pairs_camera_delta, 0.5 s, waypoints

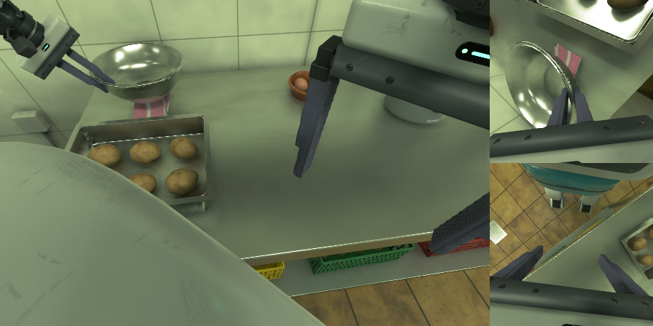R 121 33 236, 0 64 77, -80 -47 38, 128. L -374 -214 640, 38 28 88, -65 76 4, 15. Camera 456, 0 -64 -77

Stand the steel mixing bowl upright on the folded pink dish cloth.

R: position x=+0 y=+0 z=+0 | L: position x=+0 y=+14 z=+18 rotation rx=+0.5 ry=+0.7 rz=+0.1 grip=-15
